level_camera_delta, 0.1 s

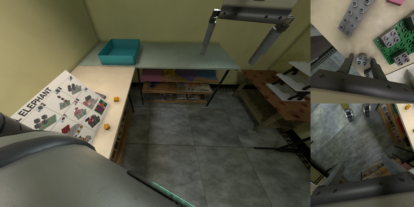R 193 126 279, 0 100 0, -91 0 42, 110. L -653 545 57, 0 100 -1, 78 0 63, 50. Base. Head 25 50. Camera 1345, 0 77 64, 100 0 0

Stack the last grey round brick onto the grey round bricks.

R500500500 L500500500500500500460 B500500500
